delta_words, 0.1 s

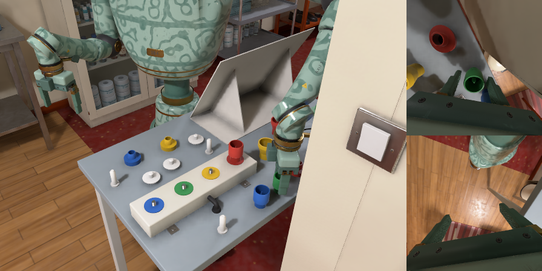R -453 591 960, 0 100 0, 94 0 -35, 110. L 198 640 663, 0 100 -1, -3 -1 -100, 58. Base. Camera 675, 0 60 80, 100 1 0

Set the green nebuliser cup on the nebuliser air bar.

R right 0 L right 0 close 30 B500500500
